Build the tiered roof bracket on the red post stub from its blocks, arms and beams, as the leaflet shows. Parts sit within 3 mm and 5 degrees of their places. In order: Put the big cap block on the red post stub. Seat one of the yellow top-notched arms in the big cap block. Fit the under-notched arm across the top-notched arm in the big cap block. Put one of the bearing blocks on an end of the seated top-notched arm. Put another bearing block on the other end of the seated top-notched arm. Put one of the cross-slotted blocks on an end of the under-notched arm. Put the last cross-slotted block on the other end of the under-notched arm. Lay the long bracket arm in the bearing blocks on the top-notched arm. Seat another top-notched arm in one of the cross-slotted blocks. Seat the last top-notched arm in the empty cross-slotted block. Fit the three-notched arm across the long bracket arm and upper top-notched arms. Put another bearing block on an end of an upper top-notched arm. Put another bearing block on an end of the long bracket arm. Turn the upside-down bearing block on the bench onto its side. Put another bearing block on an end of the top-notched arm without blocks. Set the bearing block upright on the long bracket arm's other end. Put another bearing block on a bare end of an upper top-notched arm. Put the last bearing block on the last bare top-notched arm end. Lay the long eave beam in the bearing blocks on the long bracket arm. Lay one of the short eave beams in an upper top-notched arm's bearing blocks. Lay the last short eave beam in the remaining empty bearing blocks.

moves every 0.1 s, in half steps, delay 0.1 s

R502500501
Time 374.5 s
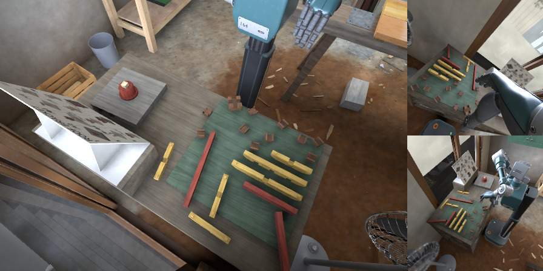C562 R581607391500600500442500419096t515488623i521606624m504606625r487607622l472604602e514551421

R502500501
Ri501500500r500489501l500498501
Ri502500500m501500500r500458494l502476507
Ri502500500m502500500r502437467l506446496
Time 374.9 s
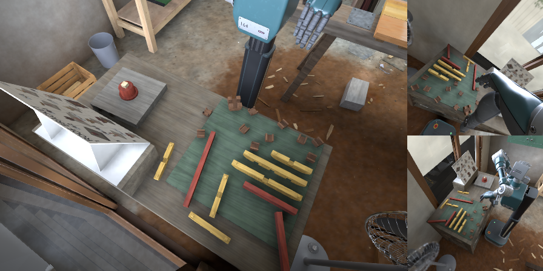C562 R581607391500600500442501419096t515488623i522605624m504606625r487589622l472597606e514551421

Rr503450448l507439468
Rl505462455
Rl501489465
Rl500500486
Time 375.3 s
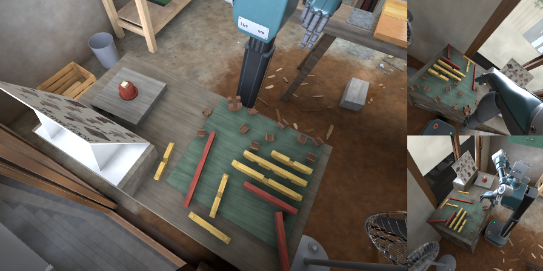C562 R581607391500600500442501419096t515488623i523606624m506606625r490540571l479538566e514551421

Ri500498501r500501495l500501494
R501492503t500506501i500492501m500494500e498492510
R501480503500498500500t500511501m500488500e498478527
R494486504500488500500t500508501e485472535
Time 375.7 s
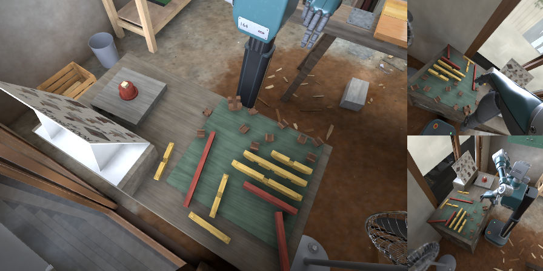C562 R581605391500600500442501418090t515494624i523598626m506600625r490540566l478539560e514549424

R483512506500474500500t500506500i501496500m500495500e460486521
R467540507500458500500t500505501e428518486
R459558506500444500500t500512501i500493501m500496500r500500497l501501498e401562445
R455566506500438500500t500499500i500499500m500499500r500499500l501500500e391578444
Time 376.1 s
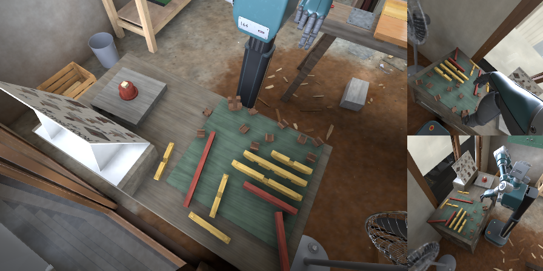C562 R574612392500600500468500405076t515503625i524593626m506594625r490540566l479539559e500552422

R456568509500436500500t500497499e394552488
R455570511500436500500r500500501l500500501e400526522
R456572513500436500500e399542519
R456576509500436500500t500499500
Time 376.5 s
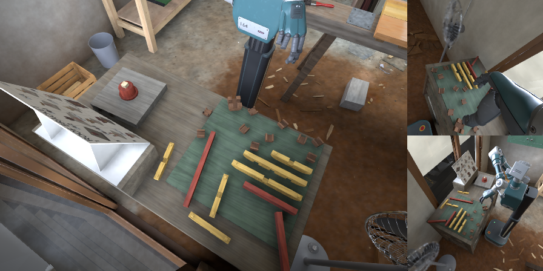C562 R563629395500600501522501402079t515500624i524594626m506594625r490540566l479539560e479562422

R456580505500436500500
R456580505500436500500
R454580508500436500500e400620522
R453584510500436500500e408618534
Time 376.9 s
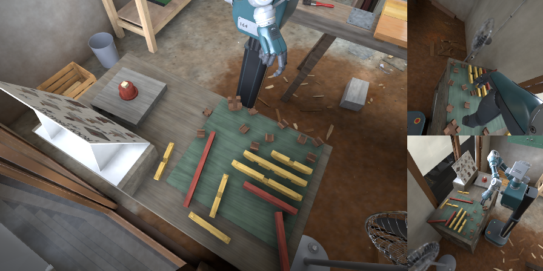C562 R554644395500600501560501420080t515499624i524594626m506594625r490540566l479539560e457585423

R454590508500436500500e426600543
R457592507500436500500
R459592506498436499500
R459596508498436499500
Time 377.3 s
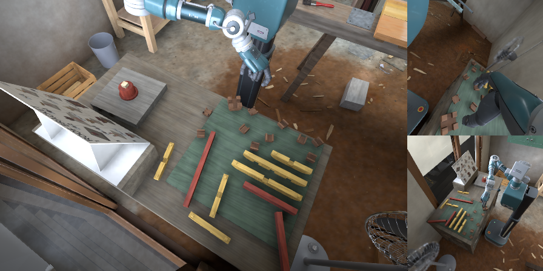C562 R544664397500600501590500456080t515499624i524594626m506594625r490540566l479539560e445604432

R457598507499436502500
R457598505499438502500
R460594504500442500500
R471582502498458499500
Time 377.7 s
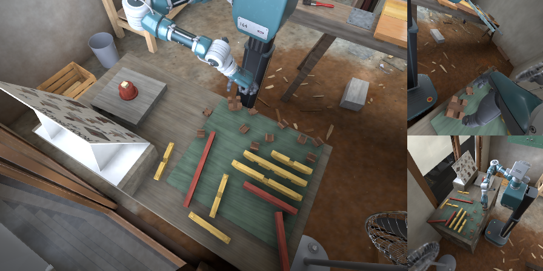C562 R533687398500600501600500503079t515499624i524594626m506594625r490540566l479539560e442621436

R489566502497478501500e504540501
R499542502e503518499
R502518501e503506499
hold
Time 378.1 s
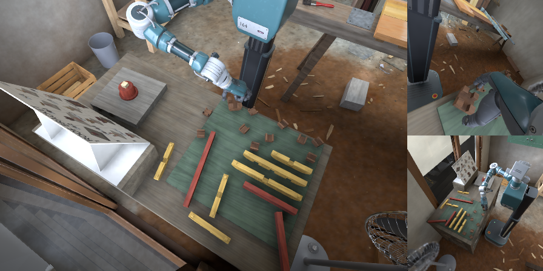C562 R532695399500600500600500509079t515499624i524594626m506594625r490540566l479539560e443627435

R503498499500500500500
hold
R504500501
R504500501
